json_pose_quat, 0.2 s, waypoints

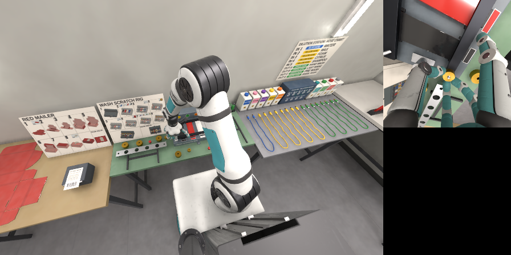R 494 165 74, 0 1 -100, -86 52 0, 20, tips 0 -18 145, 89 -29 145, 6 18 145, -11 13 144, -89 -29 145. Base. Head -14 54. Camera 13 172 837, 56 -15 -81, -25 -97 0
{"arm": {"position": [0.494, 0.165, 0.074], "rotation": [0.002, -0.491, 0.871, 0.003], "gripper": 0.020, "thumb": [0.000, -0.018, 0.145], "index": [0.089, -0.029, 0.145], "middle": [0.006, 0.018, 0.145], "ring": [-0.011, 0.013, 0.144], "little": [-0.089, -0.029, 0.145]}, "base": [0.000, 0.000, 0.000], "head": [-0.250, 0.950]}

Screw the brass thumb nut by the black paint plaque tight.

{"arm": {"position": [0.494, 0.164, 0.074], "rotation": [0.001, -0.491, 0.871, 0.003], "gripper": 0.004, "thumb": [0.000, -0.003, 0.137], "index": [0.090, -0.029, 0.145], "middle": [0.014, -0.002, 0.138], "ring": [-0.011, 0.008, 0.143]}}
